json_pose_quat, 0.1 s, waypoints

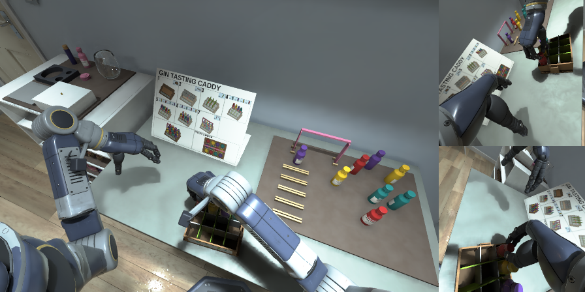R 371 102 113, 0 0 -100, 69 72 0, 15, tips 15 31 125, 24 61 126, 6 62 125, -11 42 56, -22 42 51. L 428 300 183, 0 0 -100, -50 87 0, 96, tips 15 12 123, 21 -106 124, 4 -106 125, -13 -107 122, -28 -104 102. Base. Camera 109 11 710, 63 8 -78, 12 -99 0
{"right": {"position": [0.371, 0.102, 0.113], "rotation": [0.001, -0.373, -0.928, 0.000], "gripper": 0.015, "thumb": [0.015, 0.031, 0.125], "index": [0.024, 0.061, 0.126], "middle": [0.006, 0.062, 0.125], "ring": [-0.011, 0.042, 0.056], "little": [-0.022, 0.042, 0.051]}, "left": {"position": [0.428, 0.300, 0.183], "rotation": [0.001, 0.258, -0.966, 0.000], "gripper": 0.096, "thumb": [0.015, 0.012, 0.123], "index": [0.021, -0.106, 0.124], "middle": [0.004, -0.106, 0.125], "ring": [-0.013, -0.107, 0.122], "little": [-0.028, -0.104, 0.102]}, "base": [0.000, 0.000, 0.000]}

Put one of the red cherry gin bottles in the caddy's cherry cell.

{"right": {"gripper": 0.001, "thumb": [0.015, 0.032, 0.125], "ring": [-0.011, 0.043, 0.056], "little": [-0.021, 0.041, 0.051]}, "left": {"rotation": [0.002, 0.266, -0.964, 0.001]}}
